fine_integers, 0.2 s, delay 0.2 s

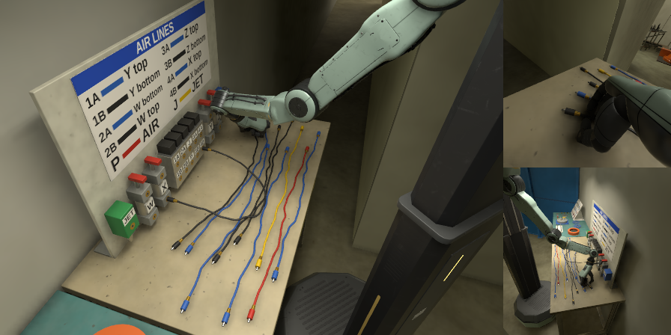R 648 69 4, 40 -15 -90, -42 -91 -4, 10, tips 22 36 129, 23 77 131, 8 52 90, -14 48 80. Base. Camera -316 602 762, 66 -36 -66, -48 -88 0
64837,6894,402,29383,-6533,6674,1009,2214,3563,12861,2345,7734,13057,815,5230,8978,-1367,4812,7975,0,0,0

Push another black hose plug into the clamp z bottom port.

63305,6751,3971,29981,-4603,6917,996,2217,3573,12860,2346,7713,13054,825,5244,9013,-1370,4805,8018,13,0,4
